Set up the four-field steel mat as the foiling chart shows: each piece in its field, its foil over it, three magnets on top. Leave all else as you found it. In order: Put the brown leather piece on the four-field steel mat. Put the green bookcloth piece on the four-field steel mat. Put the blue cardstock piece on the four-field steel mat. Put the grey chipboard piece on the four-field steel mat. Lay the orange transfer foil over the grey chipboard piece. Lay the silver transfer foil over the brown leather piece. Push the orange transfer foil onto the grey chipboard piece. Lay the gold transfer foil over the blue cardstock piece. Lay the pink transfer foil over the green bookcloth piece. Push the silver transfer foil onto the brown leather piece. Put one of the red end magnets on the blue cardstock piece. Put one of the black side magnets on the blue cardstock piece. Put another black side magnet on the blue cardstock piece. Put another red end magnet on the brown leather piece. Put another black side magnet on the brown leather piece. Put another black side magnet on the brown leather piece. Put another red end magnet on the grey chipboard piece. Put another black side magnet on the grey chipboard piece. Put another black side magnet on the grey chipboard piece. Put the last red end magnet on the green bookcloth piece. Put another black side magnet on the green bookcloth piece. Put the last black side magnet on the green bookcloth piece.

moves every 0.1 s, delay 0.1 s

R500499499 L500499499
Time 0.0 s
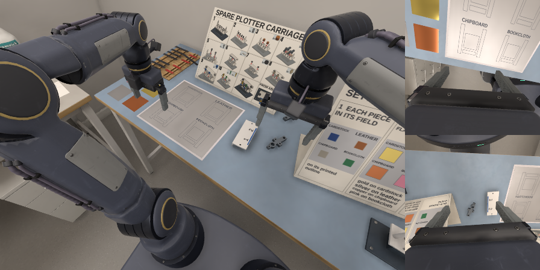C553 R550591320500600500413500550110e582536248 L456605363500600500587500450110e441532287 E530554

E509497
E533489
E566477
E601465
E626456
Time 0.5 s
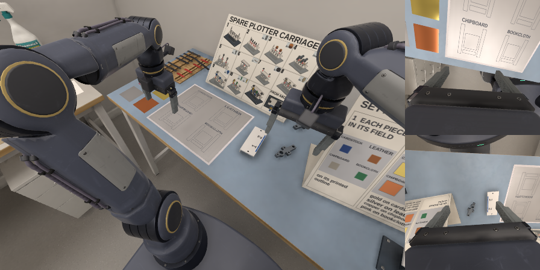C551 R559591313500600500419500559110e584536239 L470606366500600500581500441110e447533292 E536552

E639452
E636453
E617460
E586471
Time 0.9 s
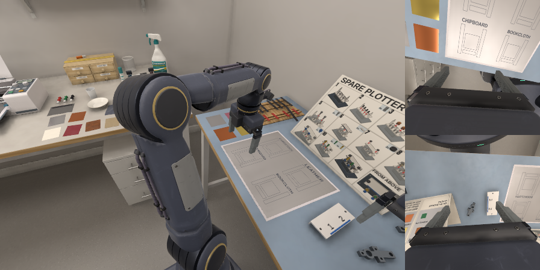C540 R593595269500600500461500592110e576540192 L543610360500600500539500408110e486537308 E567541

hold
hold
R499500499
hold
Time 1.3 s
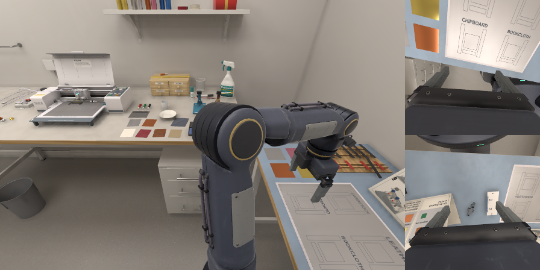C534 R600597239500600500489500599110e562542171 L579612340500600500511500401110e510539307 E584535

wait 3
E497500
E487500
E468500
E445500
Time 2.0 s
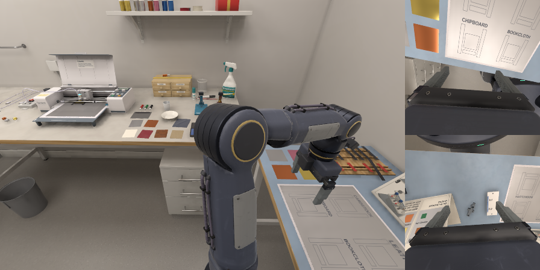C534 R600598241500600500487500599110e563542172 L577612342500600500513500401110e508539307 E583535

E421500
E397500
E376500
E356500
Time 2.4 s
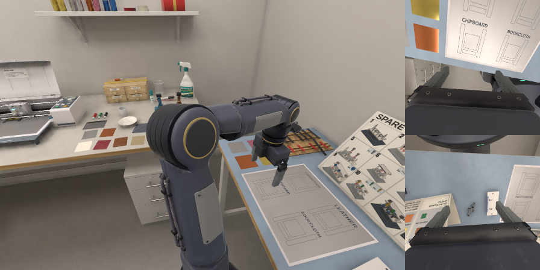C534 R591598272500600500456500590110e577542195 L537612361500600500544500410110e482539306 E564535

E339500
E326500
E318500
E312500
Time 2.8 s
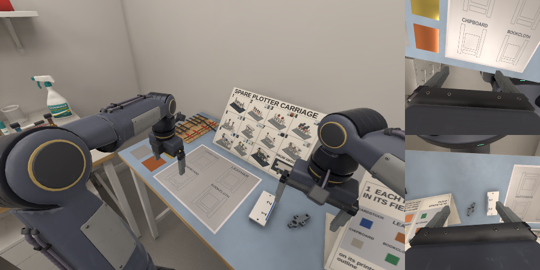C534 R552598315500600500414500552110e583542243 L458612359500600500586500448110e442539284 E531535

E310500
E312500
E316500
E327500
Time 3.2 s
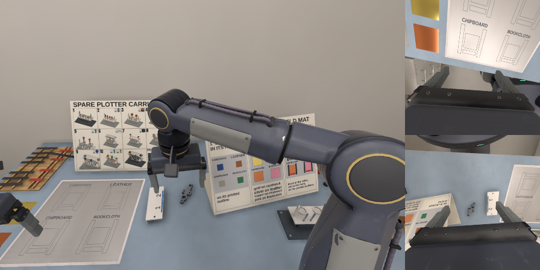C534 R464598323500600500406500466110e540542302 L371612278500600500594500534110e420539219 E480535

E340500
E356500
E374500
E396500
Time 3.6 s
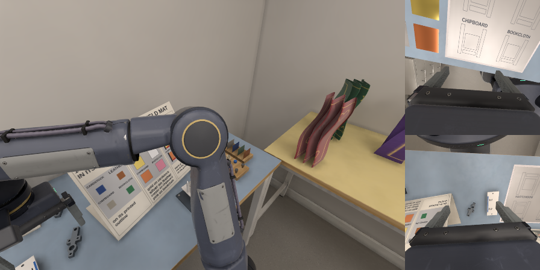C534 R413598280500600500448500415110e485542311 L368612187500600500552500585110e443539171 E441535

E420500
E444500
hold
hold
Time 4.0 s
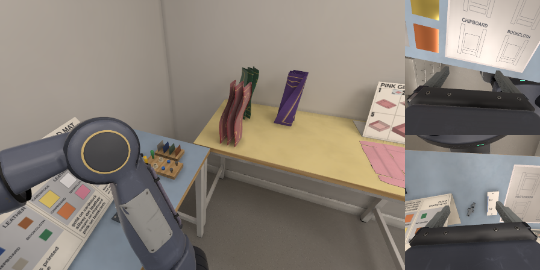C534 R401598251500600500477500403110e459542302 L387612148500600500523500597110e464539156 E423535

hold
hold
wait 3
E503500
E518503
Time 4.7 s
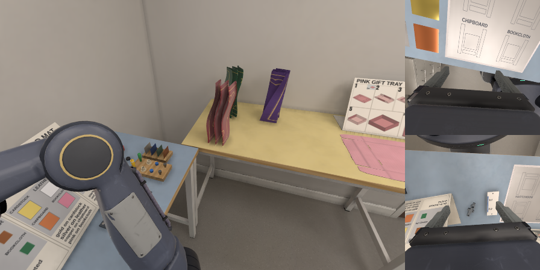C534 R400598246500600500482500402110e456542300 L391612142500600500518500598110e467539154 E420535

E545509
E579515
E611522
E636526
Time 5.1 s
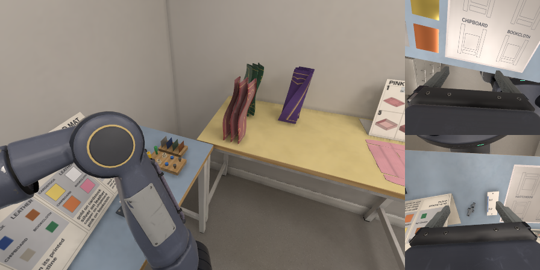C536 R403597260500600500468500405110e467542306 L380611159500600500532500595110e457538160 E428537

E653530
E659531
E655530
E640527
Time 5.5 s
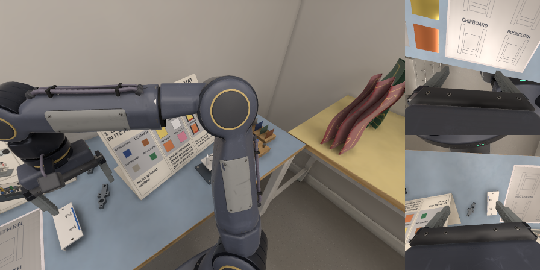C542 R437595309500600500421500439110e516539312 L362609239500600500579500561110e426536197 E462543

E615522
E583516
hold
hold
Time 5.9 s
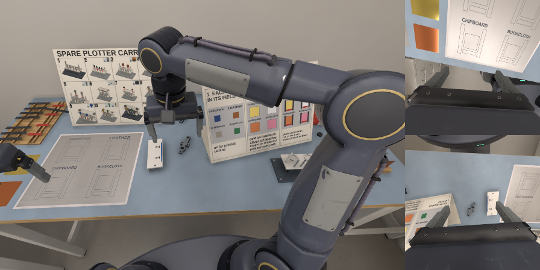C548 R486592331500600500401500487110e555537294 L385607308500600500599500513110e420534239 E493549

hold
hold
hold
hold
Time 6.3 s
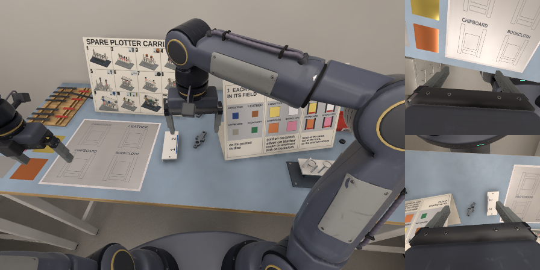C549 R494592332500600500400500495110e560537290 L392607317500600500600500505110e421534245 E497550

hold
R501498499 L501498499
R501494499e500495500 L501494499e500495500
R501487499e500487500 L501487499e500487500
R501480499e500480500 L501479499e500480500
R501474499e500477500 L501473499e500477500
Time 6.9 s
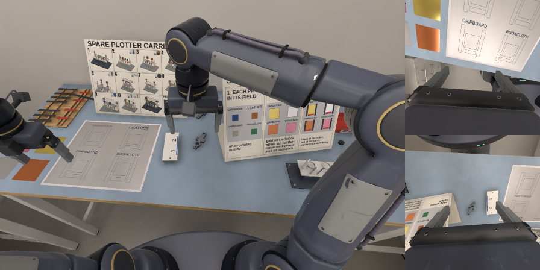C549 R494592332500600500400500495110e560537290 L392606317500600500600500505110e421534245 E497550

R501472499e500477500 L501472499e500477500
R501474499e500478500 L501474499e500478500
R501476499e500478500 L501476499e500478500
R501478499e500479500 L501478499e500479500
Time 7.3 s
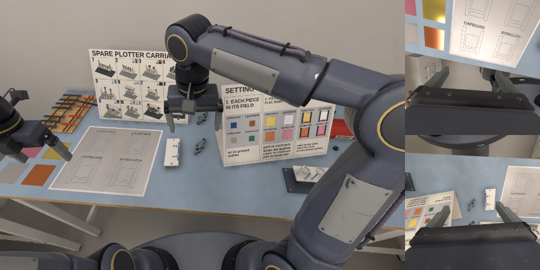C549 R494590332500600500400500495110e560538290 L392605317500600500600500505110e421535245 E497550

R501479499e500479500 L500479499e500479500
R501478499e500478500 L500478499e500478500
R500478499e500478500 L501478499e500478500
R501481499e500479500 L501481499e500479501
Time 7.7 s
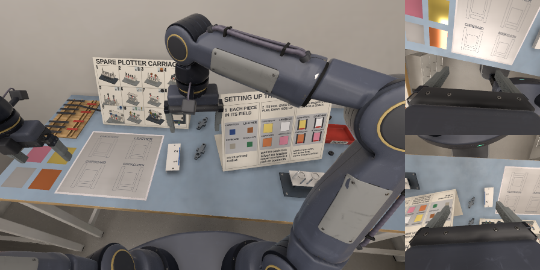C549 R494590332500600500400500495110e560537290 L392605317500600500600500505110e421534245 E497550

R501487499e501482501 L501487499e499481501
hold
hold
hold
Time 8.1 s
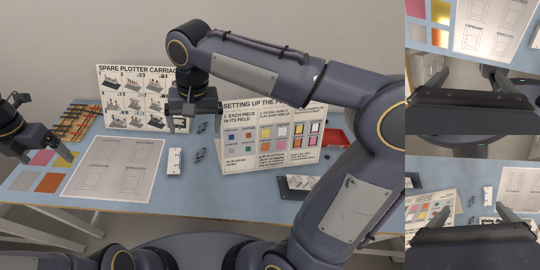C549 R494592332500600500400500495110e560537290 L392607317500600500600500505110e421534245 E497550

hold
hold
B500503498
B501514491
B502530480
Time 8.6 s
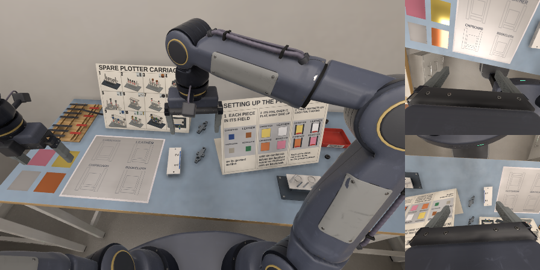C549 R494592332500600500400500495110e559537290 L391607317500600500600500505110e419534246 E497550

B504544470
B505551465
B505550466
B503541472
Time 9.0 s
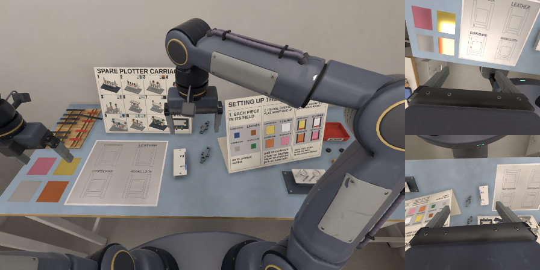C549 R494592332500600500400500495110e558537289 L392607317500600500600500505110e418534246 E497550

B502525483
hold
hold
hold
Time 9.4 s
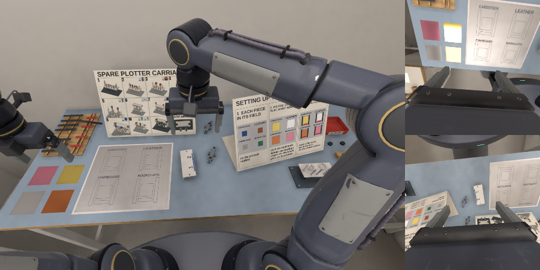C549 R495592332500600500400500495110e561537289 L392607317500600500600500505110e422534245 E497550

hold
hold
hold
hold
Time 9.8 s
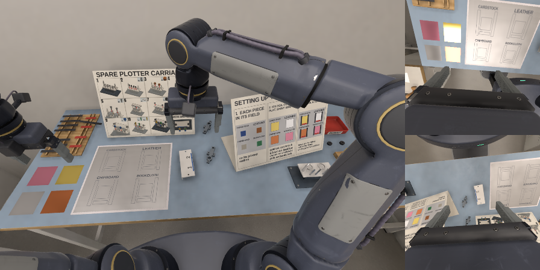C549 R494592332500600500400500495110e560537290 L392607317500600500600500505110e421534245 E497550

R514502497501500500460 L497503499503495498500
R529505496503500500460 L491508498506489495500
R546508494504500501460 L486512497510482491500
R557511493505500501460 L482514497513477489500
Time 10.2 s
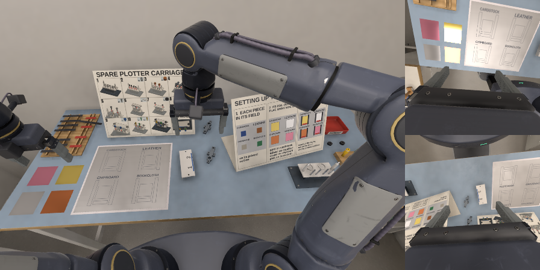C549 R499593331500600502400500495105e564536286 L390608317503600504599496512110e421534245 E497550

R563513493505500500500 L480516497514475488500
R565513493506500500500 L478517498514475488500
R566513493506500500500 L477517498514474488500
R565513492505500500500 L477516498514474488500
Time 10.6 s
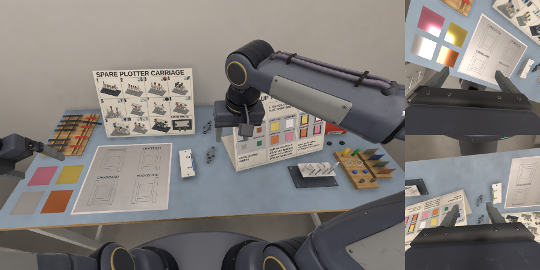C549 R524599329499600509400499495065e576534266 L381615316515596525587475542110e421533245 E497550

R566513493505500500500 L476516498515474487500
R564512495506500500500 L476516499515474488500
R566512496506501500500 L475516498515474488500
R566513497506501499500 L475516498514474488500
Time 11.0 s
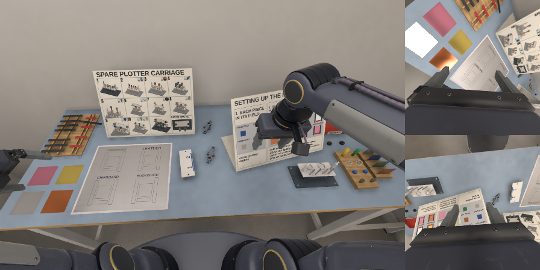C549 R554605327498598518400499494065e577535241 L370623316517583553556448564110e417535251 E497550

R564513498505500499500 L475515498514474488500
R565512500505500500500 L474516498514474488500
R565512501506500500500 L475514498514475488500
R567512501506500499500 L476514497513477489500
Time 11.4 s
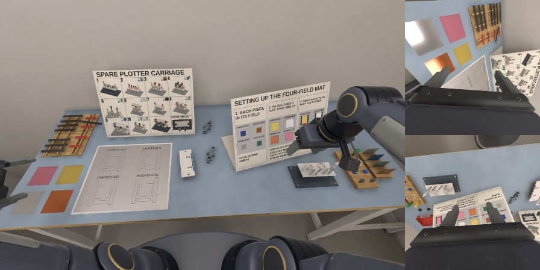C549 R580610326498597526400499495065e574535236 L359630315507568573521428566110e410538257 E497550

R566512501506500499500 L481510497510482492500
R566512501506500500500 L487507498507488495500
R567513501506500500500 L494503499504493497500
R566514501506501500500 L498501500502497499500
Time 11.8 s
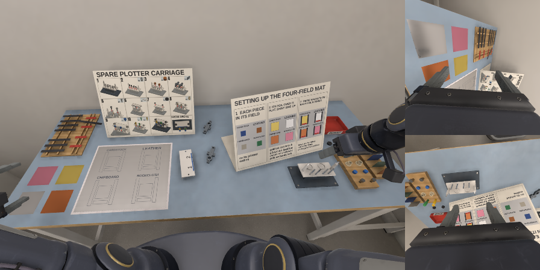C549 R604615327497594533400499494065e575534240 L353634314497559581499419559110e406541260 E497550

R565515501506501500500
R566516501506500499500
R565518500506500499500
R564520499506500499500
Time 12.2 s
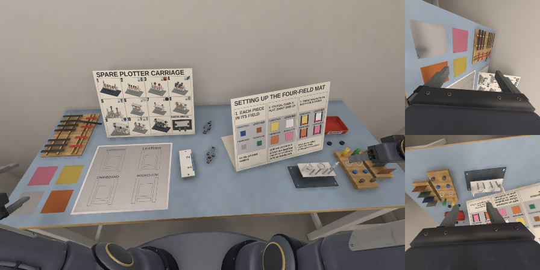C549 R630621327497591541400499495065e578534258 L352634314495557582497418557110e405541261 E497550

R562521499506500500500
R562523499506500500500 L500499499
R562524499506500500500
R560525499506500500500
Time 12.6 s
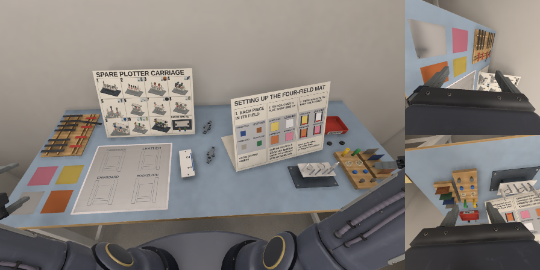C549 R659630326497587548400500495065e595548283 L352634314495557582497418557110e405541260 E497550

R551527501505500500500
R537528504504500500500
R521526508503500500500
R508521509
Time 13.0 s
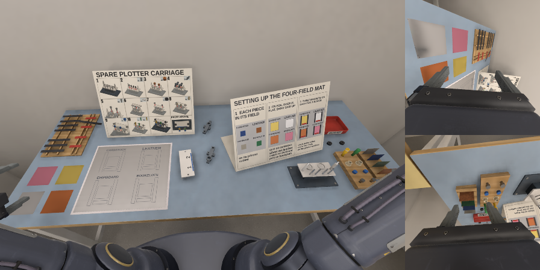C549 R679642326497585553400500495065e609564288 L352634314495557582497418557110e405541260 E497550

R501514507
R500506503
hold
hold
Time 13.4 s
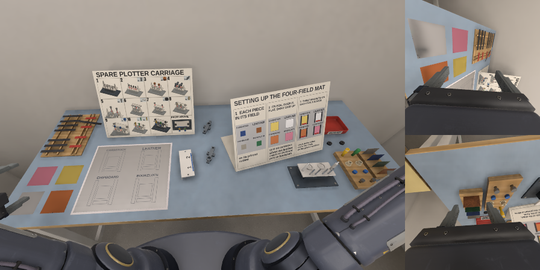C549 R680647329497584554400500495065e610566289 L352634314495557582497418557110e405541260 E497550

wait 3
R498499499
L499500498
hold
R500499499
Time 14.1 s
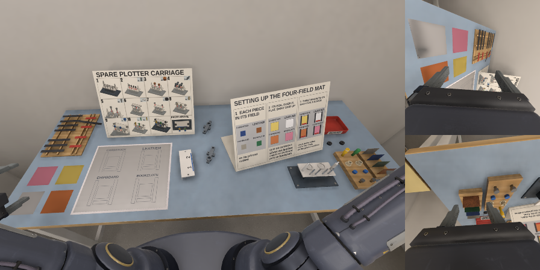C549 R680646329497584554400500495065e610566289 L352634314495557582497418557110e405541260 E497550

hold
R500500500
R501506503
R503511507
R503514508
R501513508
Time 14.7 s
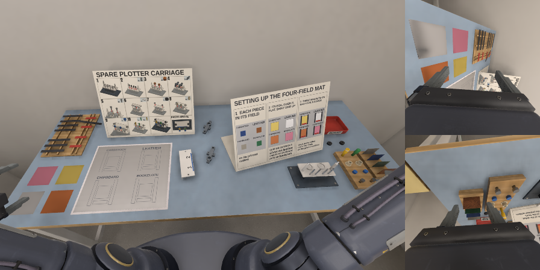C549 R681650331497584554400500495065e612569290 L352634314495557582497418557110e405541260 E497550

R499513508
R499510507
R499506504
R500502501
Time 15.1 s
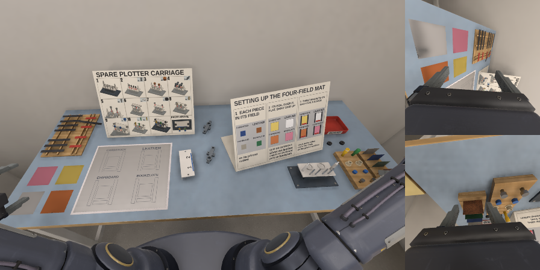C549 R681655334497584554400500495065e613572292 L352634314495557582497418557110e405541260 E497550

hold
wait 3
R499499499501500500483
hold
hold
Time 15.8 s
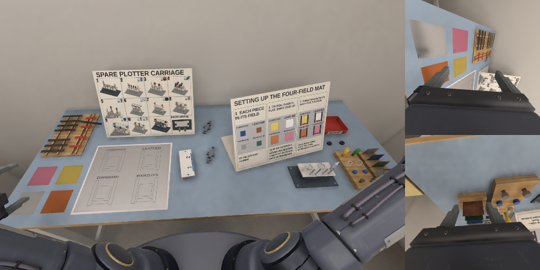C549 R680655334497584555400500495065e613572292 L352634314495557582497418557110e405541260 E497550

hold
hold
hold
R500497499
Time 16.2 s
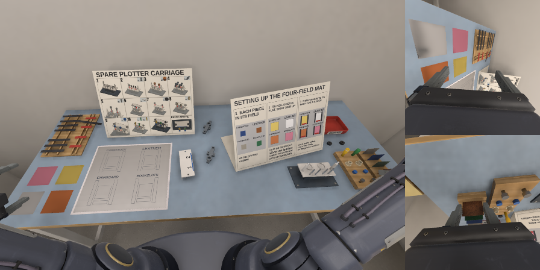C549 R680655334497584555400500495050e613572292 L352634314495557582497418557110e405541260 E497550

R500487499
R499476499
R497468498499500500500
R492466496498502502500
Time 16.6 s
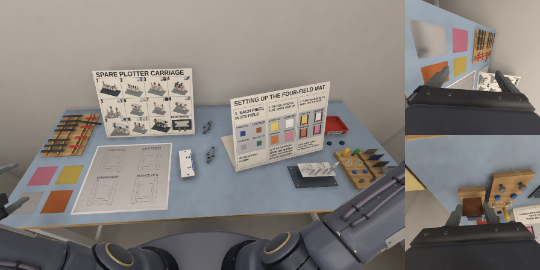C549 R680649334497584555400500495050e612570291 L352634314495557582497418557110e405541260 E497550

R482461493496505504500
R470457491493507506500e469464497
R454465492492509507500e461460495
R441475495491510508500e456458490
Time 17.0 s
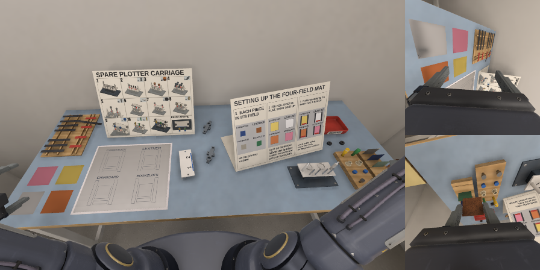C549 R669632331496588548400493505050e599554289 L352634314495557582497418557110e405541260 E497550

R433484497491510508500
R434487498491510508500
R434490498491510508500 L500499499
R432490498491509509500
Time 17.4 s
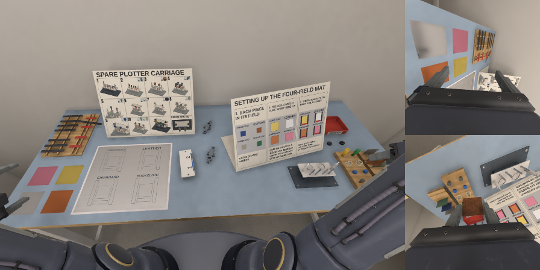C549 R642626331493592538404484521050e582539278 L352634314495557582497418557110e405541260 E497550

R432492498491509509500
R432495497491510508500
R431499496491510508500
R432502494491510508500
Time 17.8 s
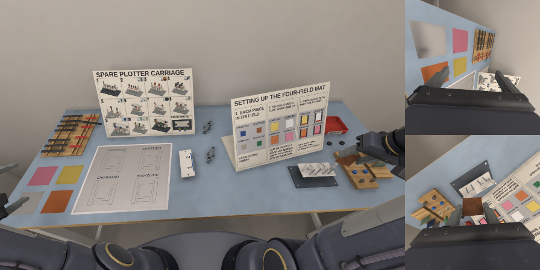C549 R614624330487595528410477537050e577534260 L352634314495557582497418557110e405541260 E497550

R432504494491510509500
R432504494491510509500
R431505494491510508500
R432505494491510508500
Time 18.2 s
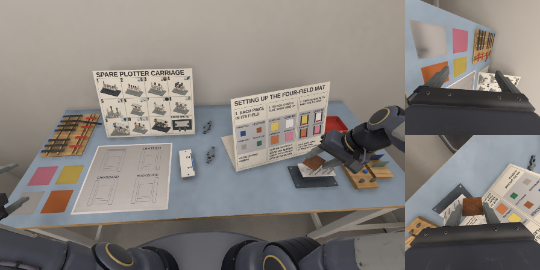C549 R590626328480596520418473550050e579535251 L352634314495557582497418557110e405541260 E497550

R431505494491510509500
R433504494491510509500
R431505495491510508500
R433505496492510508500
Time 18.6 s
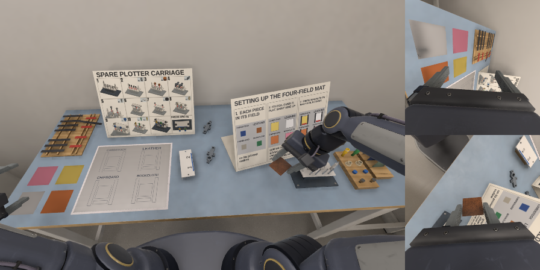C549 R558628326471595510431472566050e579535252 L352634314495557582497418557110e405541260 E497550

R433507499492510509500
R432509503492510509500
R432512508491510509500
R435513512491510509500
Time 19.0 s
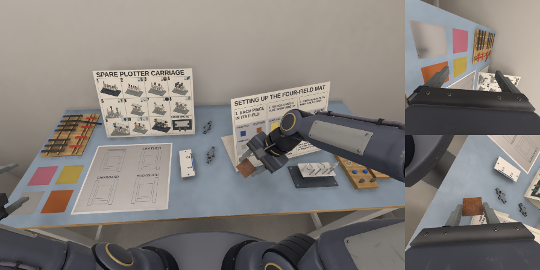C549 R530632327461592503444474579050e575533265 L352634314495557582497418557110e405541260 E497550

R436514515492511509500
R436514515492511508500e467503545
R435514515492510509500e464507544
R435514515492510509500
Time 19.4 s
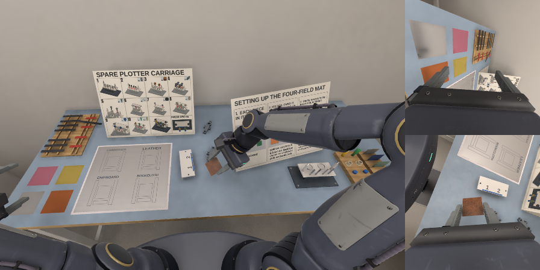C549 R503638332452587498459479589050e561535283 L352634314495557582497418557110e406541260 E497550

R437514517492511509500
R436513519492511509500
R436513521492511509500
R437512523493510508500
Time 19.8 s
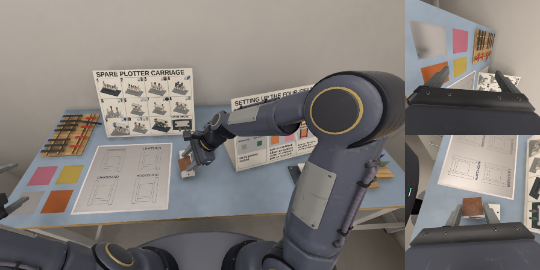C549 R477644339442581495474487596050e547541299 L352634314495557582497418557110e406541260 E497550

R437512525492511508500
R439511527492511509500
R443512526493510509500
R451514523494509507500
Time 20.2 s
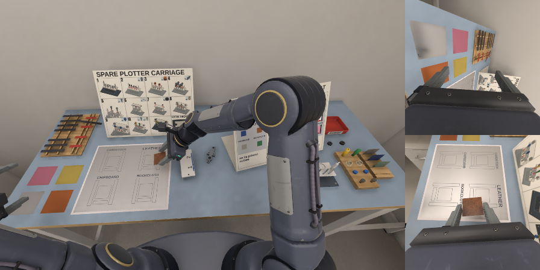C549 R455648348434575494487496599050e536549309 L352634314495557582497418557110e406541260 E497550

R469518516497506505500
R485519509499503503500
R497513505
R500506502
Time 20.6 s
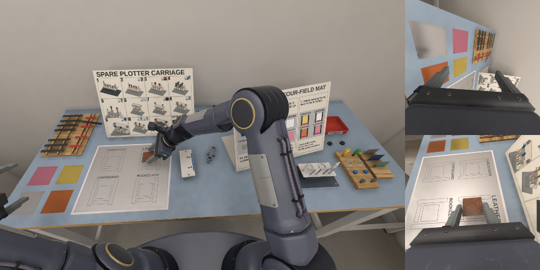C549 R443656353430571495494500600050e528561318 L352634314495557582497418557110e406541260 E497550

hold
R501500500
hold
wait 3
R503499499
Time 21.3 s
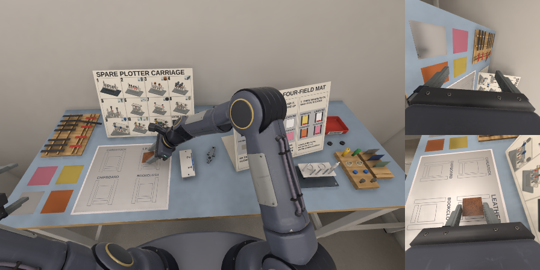C549 R443656353429571496494500600050e528561318 L352634314495557582497418557110e406541260 E497550

hold
hold
hold
R502506500500501500500
